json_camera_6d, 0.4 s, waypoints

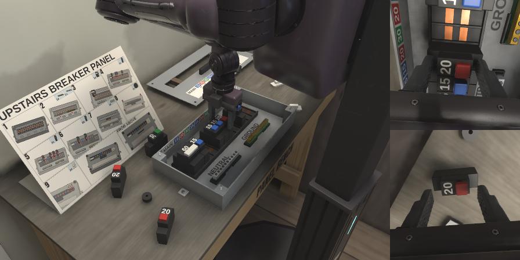R 372 -374 1434, 1 76 65, 7 65 -76, 59. L 81 -29 1071, 1 76 65, 80 38 -46, 57. Base. Camera 1572, -1 -76 -65
{"right": {"position": [0.372, -0.374, 1.434], "rotation": [0.997, -0.051, 0.050, 0.072, 0.646, -0.760], "gripper": 0.059}, "left": {"position": [0.081, -0.029, 1.071], "rotation": [0.598, -0.525, 0.606, 0.802, 0.381, -0.460], "gripper": 0.057}, "base": [0.000, 0.000, 0.000]}

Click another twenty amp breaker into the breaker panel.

{"right": {"position": [0.373, -0.349, 1.454], "rotation": [0.996, -0.069, 0.058, 0.089, 0.644, -0.760], "gripper": 0.059}, "left": {"position": [0.053, -0.047, 1.029], "rotation": [0.457, -0.579, 0.675, 0.889, 0.289, -0.355], "gripper": 0.057}, "base": [0.000, 0.000, 0.000]}
